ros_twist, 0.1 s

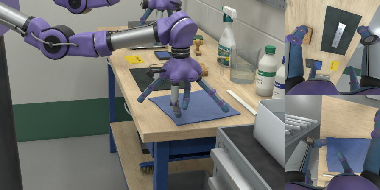R 773 -399 947, 5 -2 -100, 39 92 0, 46, tips 0 -33 179, 146 0 158, 0 33 179, -146 0 158. L 736 47 1086, 0 0 -100, -34 -94 0, 195, tips 0 110 179, 110 0 179, 0 -110 179, -110 0 179. Camera 634 -1605 1494, 1 92 -38, 100 0 1

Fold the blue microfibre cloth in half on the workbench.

right_twist: {linear: {x: 0.000, y: -0.006, z: -0.051}, angular: {x: -0.02, y: 0.08, z: 0.00}}
right_gripper: {position: 0.046}
right_thumb: {thumb_x: 0.000, thumb_y: 0.000, thumb_z: 0.000}
right_index: {index_x: 0.000, index_y: 0.000, index_z: 0.000}
right_middle: {middle_x: 0.000, middle_y: 0.000, middle_z: 0.000}
right_ring: {ring_x: 0.000, ring_y: 0.000, ring_z: 0.000}
left_twist: {linear: {x: 0.000, y: 0.000, z: 0.000}, angular: {x: 0.00, y: 0.00, z: 0.00}}
left_gripper: {position: 0.195}
left_thumb: {thumb_x: 0.000, thumb_y: 0.000, thumb_z: 0.000}
left_index: {index_x: 0.000, index_y: 0.000, index_z: 0.000}
left_middle: {middle_x: 0.000, middle_y: 0.000, middle_z: 0.000}
left_ring: {ring_x: 0.000, ring_y: 0.000, ring_z: 0.000}
